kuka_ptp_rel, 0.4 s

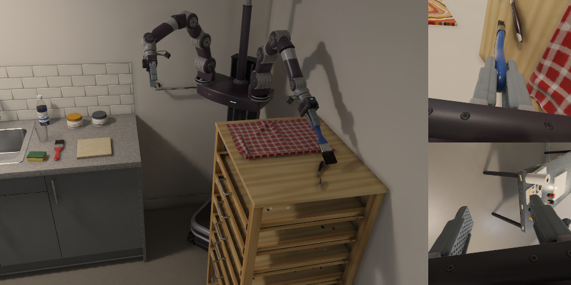R joints 14 15 12 85 48 55 4, 563 -173 551, 47 51 -72, 48 54 70, 75. L joints 51 11 21 97 0 -9 90, 418 634 508, 54 67 -50, -31 -40 -86, 14. Torso joints 983. Camera 1979 1026 1334, -74 -43 -52, -53 85 5

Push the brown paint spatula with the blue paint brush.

R: PTP_REL {A1 0.06, A2 -0.05, A3 0.02, A4 0.05, A5 0.03, A6 0.03, A7 -0.07}
L: PTP_REL {A1 -0.30, A2 -1.09, A3 0.28, A4 1.10, A5 -0.71, A6 -0.12, A7 0.59}
L: GRIP(1.2)
